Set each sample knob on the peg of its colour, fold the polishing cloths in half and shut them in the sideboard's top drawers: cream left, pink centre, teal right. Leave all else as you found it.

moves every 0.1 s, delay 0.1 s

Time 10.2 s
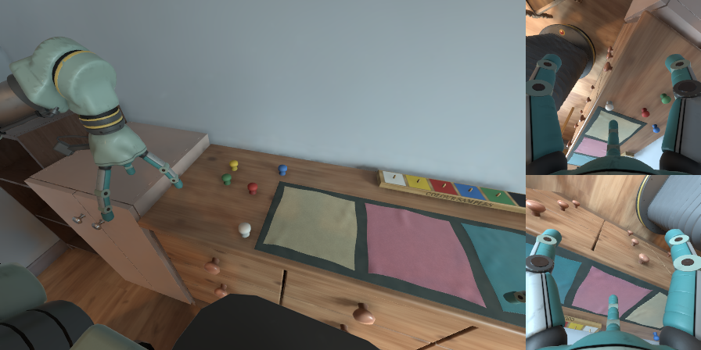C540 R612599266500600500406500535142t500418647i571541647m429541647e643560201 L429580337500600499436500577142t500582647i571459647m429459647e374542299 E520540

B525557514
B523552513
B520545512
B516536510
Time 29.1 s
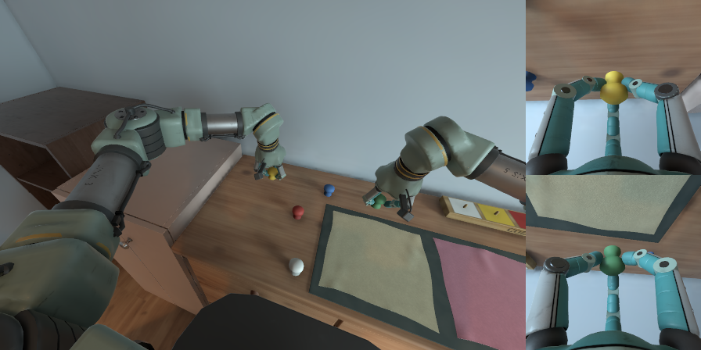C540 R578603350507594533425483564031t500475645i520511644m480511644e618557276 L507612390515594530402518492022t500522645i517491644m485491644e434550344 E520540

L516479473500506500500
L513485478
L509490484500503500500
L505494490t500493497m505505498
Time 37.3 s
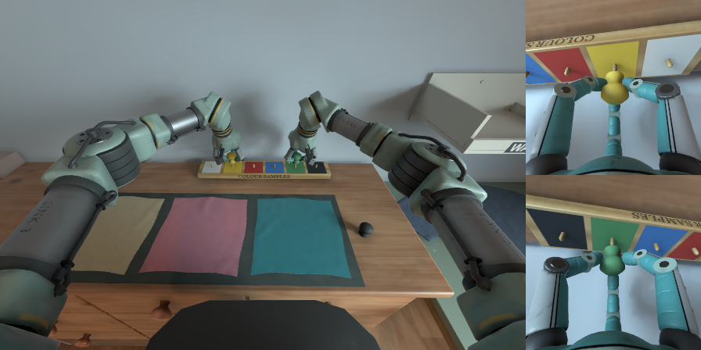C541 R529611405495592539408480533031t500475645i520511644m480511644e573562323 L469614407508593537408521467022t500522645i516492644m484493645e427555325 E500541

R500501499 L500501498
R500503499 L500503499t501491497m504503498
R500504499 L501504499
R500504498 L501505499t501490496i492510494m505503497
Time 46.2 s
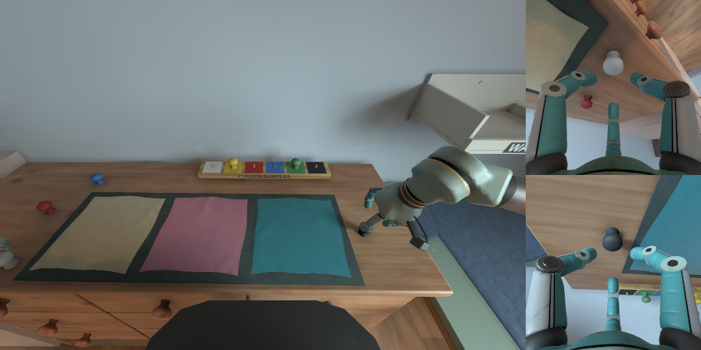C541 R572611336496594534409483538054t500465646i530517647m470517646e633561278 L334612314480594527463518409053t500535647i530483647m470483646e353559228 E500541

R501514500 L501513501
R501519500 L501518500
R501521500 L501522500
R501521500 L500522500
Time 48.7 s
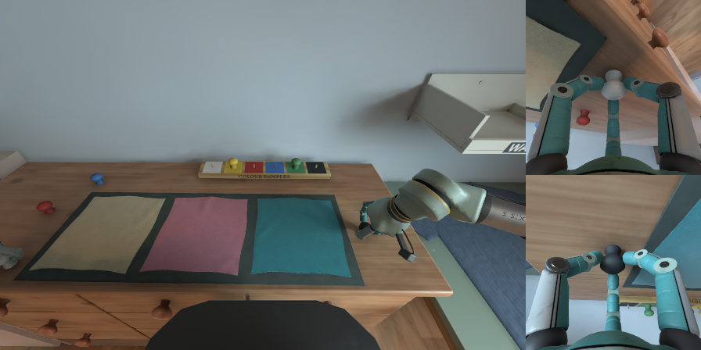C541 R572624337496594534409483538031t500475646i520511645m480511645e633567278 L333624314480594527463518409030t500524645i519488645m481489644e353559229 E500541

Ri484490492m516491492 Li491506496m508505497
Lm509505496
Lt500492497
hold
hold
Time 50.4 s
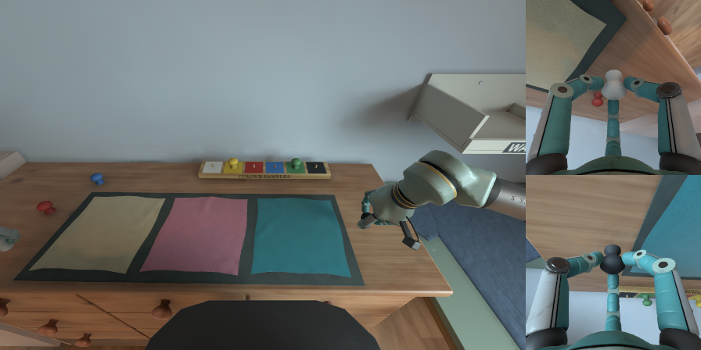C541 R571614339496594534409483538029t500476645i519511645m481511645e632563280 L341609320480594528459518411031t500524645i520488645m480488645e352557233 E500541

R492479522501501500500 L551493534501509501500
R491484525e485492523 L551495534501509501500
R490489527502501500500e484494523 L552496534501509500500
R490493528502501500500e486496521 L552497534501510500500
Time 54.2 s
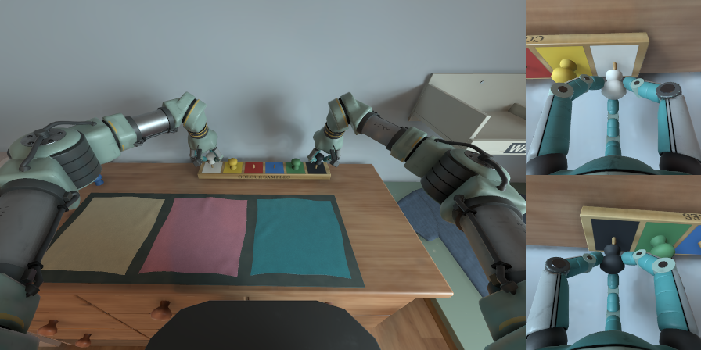C541 R549611405498591541411479541029t500476645i519510645m481511645e588563319 L449612405501591541412520457030t500524645i520489645m481488645e411553321 E500541

hold
L500499498
R499500499 L500501498
R498501499 L500503499
R498503499 L500504499i490506495
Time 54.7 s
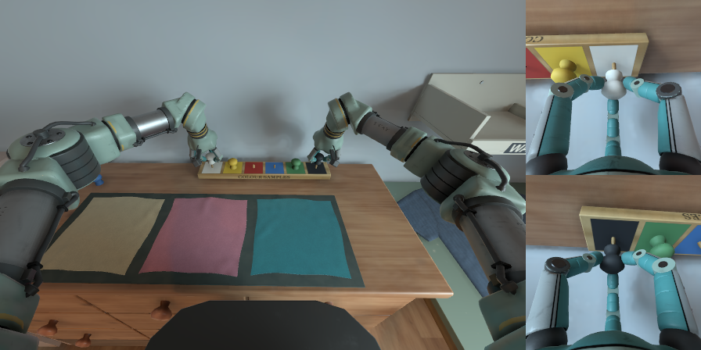C541 R549611405498591542411479541029t500476645i519510645m481510645e587563319 L449612405501591541412520457030t500524645i520489645m481488645e411553321 E500541

R498504499 L500504499
R499505498 L500504499
R499505498 L500504498
R500504498 L500505498
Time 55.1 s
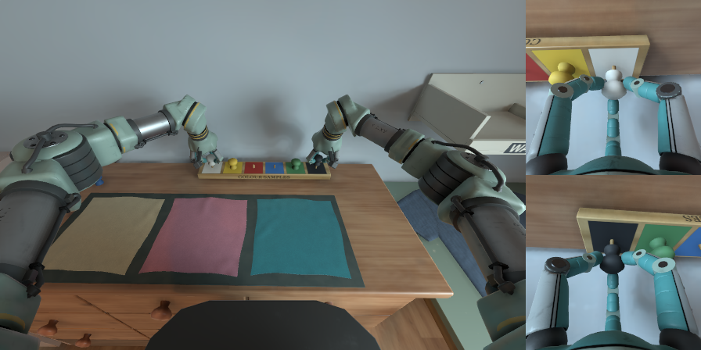C541 R549613405498591542411479541029t500476645i519510645m481510645e587564319 L449614405501591541412520457030t500524645i520489645m481488645e411554321 E500541

R500504499 L500505498
R500504499 L500505499
R500504499 L500505499
R500505498 L500505499
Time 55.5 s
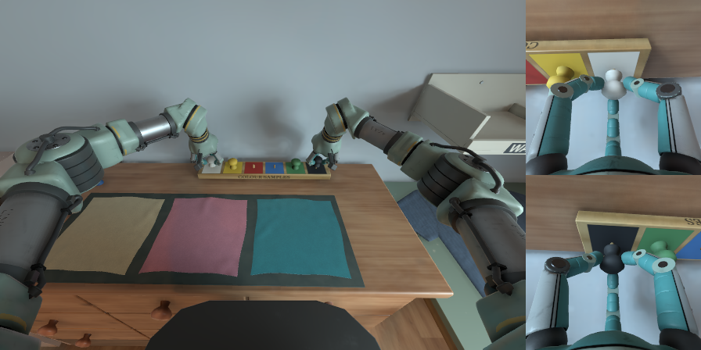C541 R549615405498591541411479541029t500476645i519510645m481510645e587565319 L449616405501591541412520457030t500524645i520489645m481488645e411555321 E500541

R500505499 L500505499
R500504499 L500504498
R500504498 L500504498
hold
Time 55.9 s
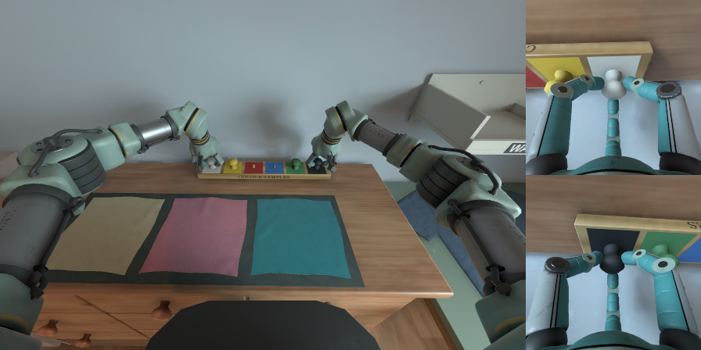C541 R549617405498591541411479541029t500475645i519510645m481510645e587566319 L449618405501591541412520457030t500524645i520489645m480488645e412557321 E500541

hold
Li490506496m509506496
R500499499 Lt501490496i488508495m511507495
Lt501488495i486509493m513508493
Lt501487495i485509493m514509493
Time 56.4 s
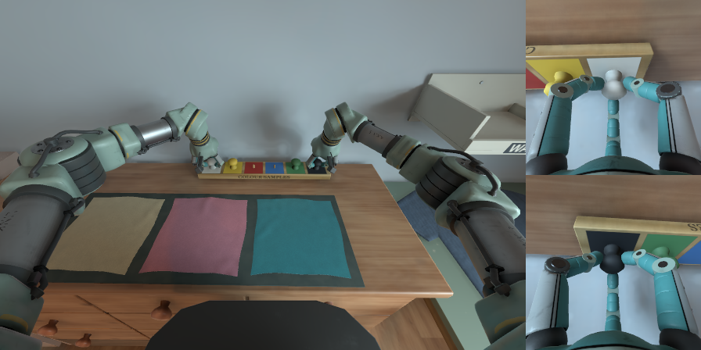C541 R549617405498591542411479541029t500476645i519510645m481510645e587567319 L449618405501591541412520458030t500524645i519489645m480489645e411557321 E500541

Rt500506498i492495497m507495497 Lt500493498i492505497m507504497
Rt500499500i499500500m501500500 Lt500501500i501500500m500500501
Rt500499500i501501500m499501500 Lt500502500i502499500m499499500
Rt500498500i502501500m498501500 Lt500502500i502499500m498499500
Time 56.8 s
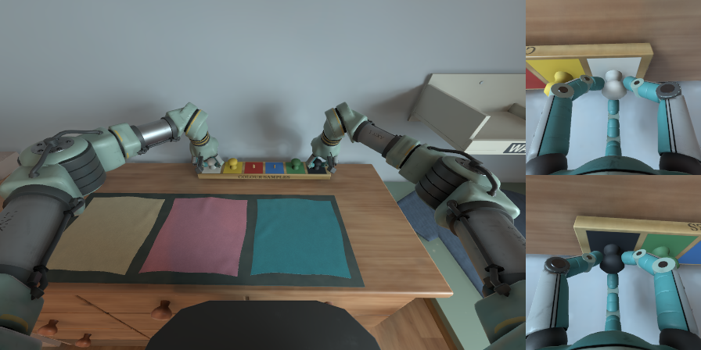C541 R549617405498591542411479541030t500475645i520510645m481510645e587567319 L449618405501591541412520458031t500525646i520488645m480489645e411557321 E500541

hold
Rt500499500 Lt500501500
Rt500494500i506503500m494504500 Lt500505500i505497500m494497500
Rt500493501i507504501m493505501 Lt500506501i507496501m493495501
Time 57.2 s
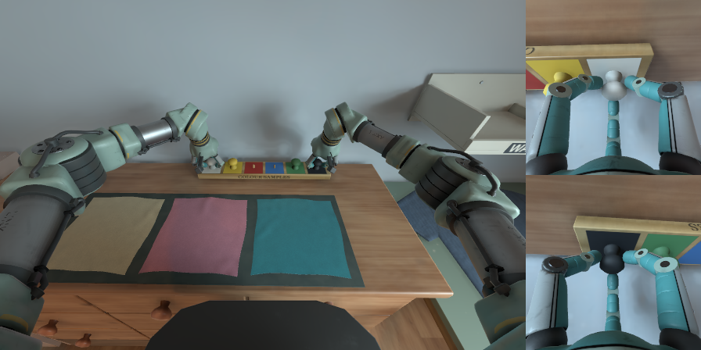C541 R549617405498591541411479541034t500473645i521511645m479511645e587567319 L449619405501591541412520457035t500527646i522487645m478488645e412557321 E500541

Rt500495501i506504501 Lt500505501m493496501
Ri504503501m496503501 Lt500503501i504498501m497498501
Lt500502500i503499501m498499501
Rt500499500i502502500m498501500 Lt500502500
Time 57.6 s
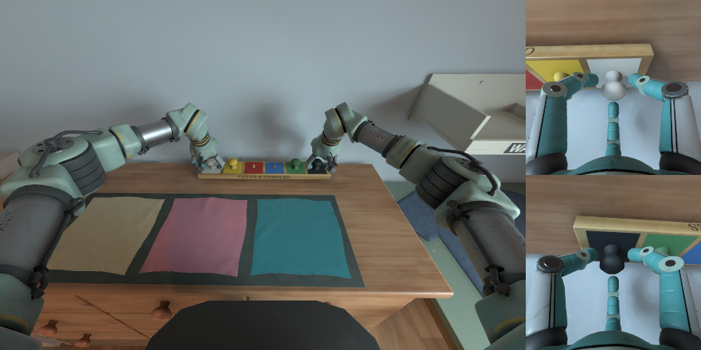C541 R549617405498591541411479541050t500466646i528516646m472516646e587567319 L449619405501591541412520457050t500533647i528484646m471483646e412557321 E500541

R500497498i501501500 L499496498
R500494497 L499491496
R500489495 L499482492
R499482493 L499470488
R499476490 L494460482i501499500
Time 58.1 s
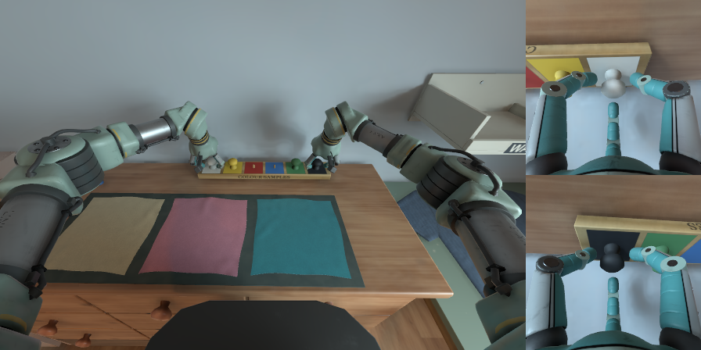C541 R549616404498591541411479541052t500465646i530517646m470517646e587566318 L449617405501591541412520457053t500534646i530483647m470483647e411556320 E500541

R499471488 L485455476500499500500
R500469484 L472460472499496500500
R498471480 L459472471499493500500
R496474476498499500500 L449485471498490500500
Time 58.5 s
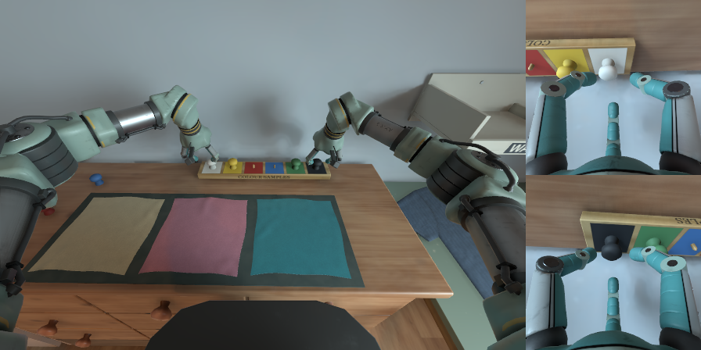C541 R548609401498591542411479541053t500465646i530517646m470517646e590562318 L445604398500591541412520456053t500534646i530483647m470483647e403548317 E500541

R495480473496496499500 L444494472498490500500
R494485470494494498500 L441497473499489499500
R493491468493493498500 L441499473499489499500e463499471
R493495467493492498500 L440499472499489499500
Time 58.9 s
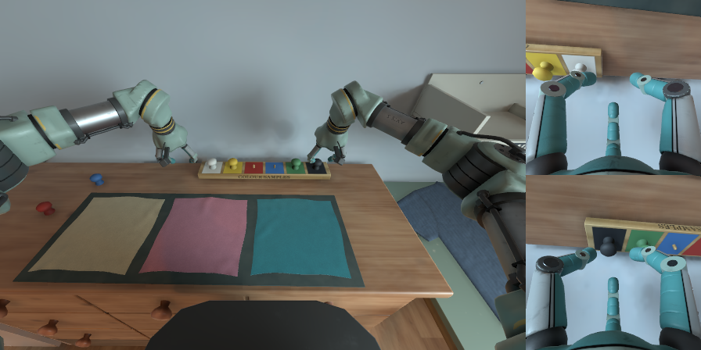C541 R547602393497592539410481539053t500465646i530517646m470517646e594557316 L428601390496592539418519447053t500534646i531482647m470483647e389546308 E500541

R493497465493492498500 L441499472498489500500
R493498465493493498500 L441499473498489500500
R493498464493493498500 L442500474499489500500
R492499465493493498500 L441500475499489500500
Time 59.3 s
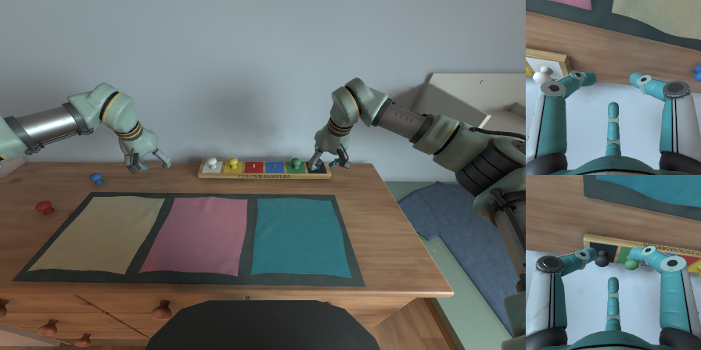C541 R545600383497595532406486532053t500465646i530517646m470517646e597555315 L408600381492592537425519437053t500534646i531482647m470483647e378545298 E500541

R492499465493493498500 L440500475499490499500
R493499465493493498500 L440499474499490499500
R493499465493493498500 L440499474499489499500
R493499465493493499500 L440500474499489500500
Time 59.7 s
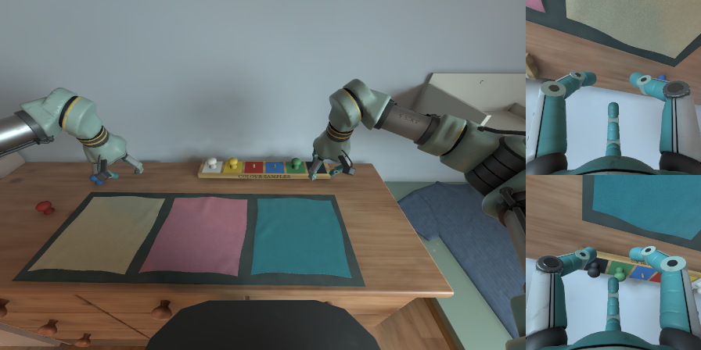C541 R542600372497597524404490526053t500465646i530517646m470517646e599553313 L389601374489593535433519428053t500534646i531482647m470483647e369547287 E500541

R493499465493492499500 L440501475499489500500e485500474
R493499465493492498500 L439503477499490500500e487501476
R493499465493493498500 L439506479499490500500
R493499465493493498500 L439509482499491500500
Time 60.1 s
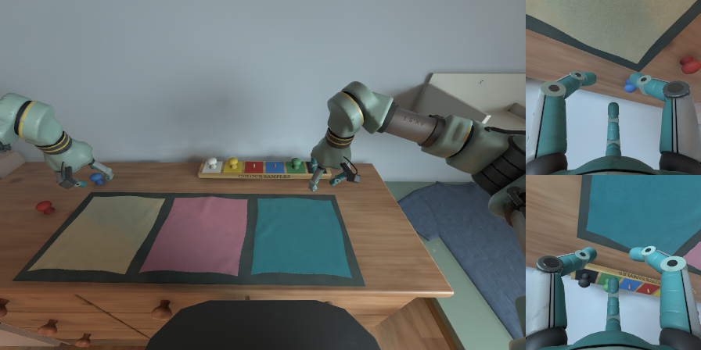C541 R539600360497599517402494518053t500465646i530517646m470517646e601552313 L369602366485593533442519421053t500534646i531482647m470483647e363547277 E500541

R493500465493493498500 L439512485499491500500
R493499466493493498500 L439512487499491500500
R493499465493493498500 L439513488499492500500
R493499467494493498500 L441512489499492500500
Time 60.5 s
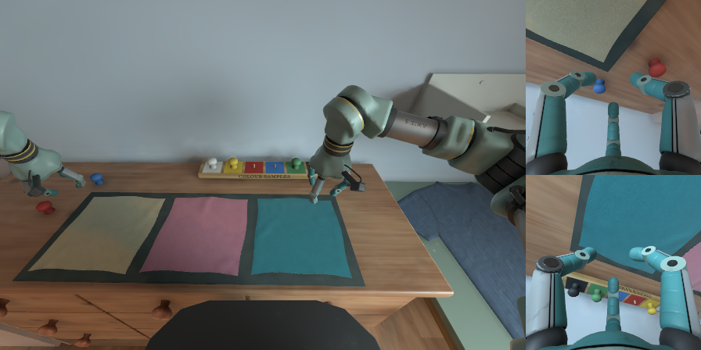C541 R537601349498600509401497511053t500465646i530517646m470517646e601551313 L349606361483594530451518415053t500534646i531482647m470483647e360550272 E500541

R494499469494493499500 L446511490499493500500
R495499474495495499500 L456509491500494500500
R497499481496496499500 L468506493500496500500
R498499487 L481503495500497501500
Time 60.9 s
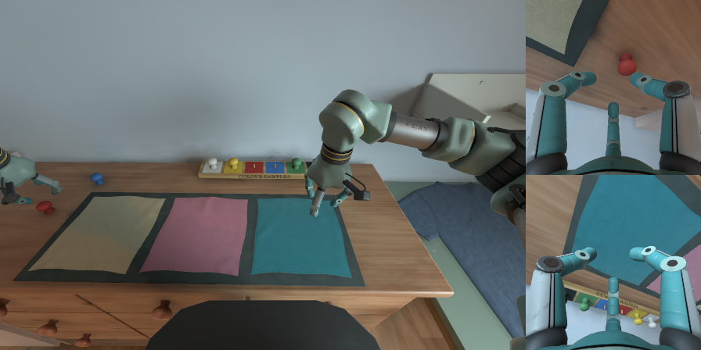C541 R534601339500600503400500503053t500465646i530517646m470517646e601550313 L331610358481594527458517411053t500534646i531482647m470483647e361552273 E500541

L491500497
L497499498
hold
R501499499
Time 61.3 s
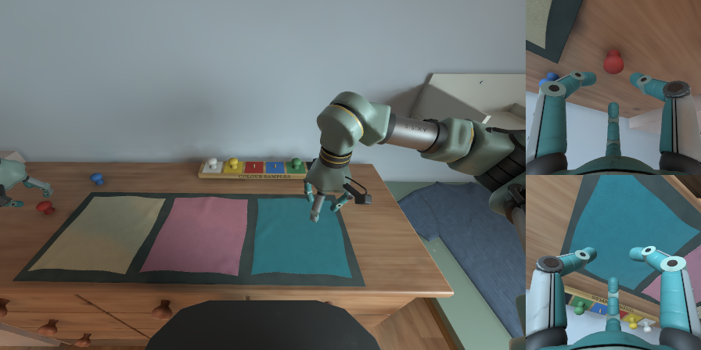C541 R534601336500600500400500501053t500465646i530517646m470517646e600550313 L325611357480594527460517410053t500534646i531482647m470483647e361553274 E500541

hold
hold
hold
R502499499 L502498499
R502500499 L503498499
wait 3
